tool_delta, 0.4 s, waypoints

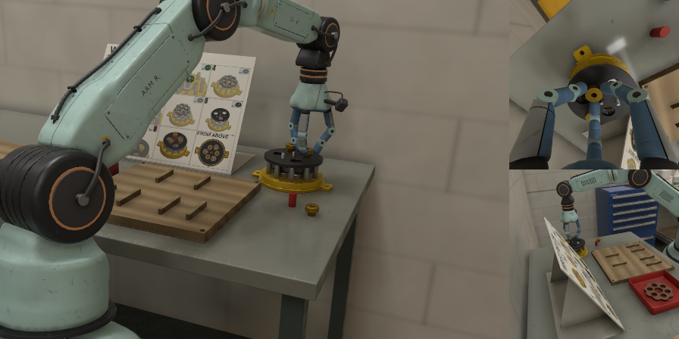R 137 320 1173, 0 100 0, -99 0 -15, 25, tips 0 -21 147, 17 10 147, -17 11 147. Base. Camera 409, 2 31 95, 100 -6 0

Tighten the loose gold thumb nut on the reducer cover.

R500500500500500611483t500514494i485492491m517488490 B500500500
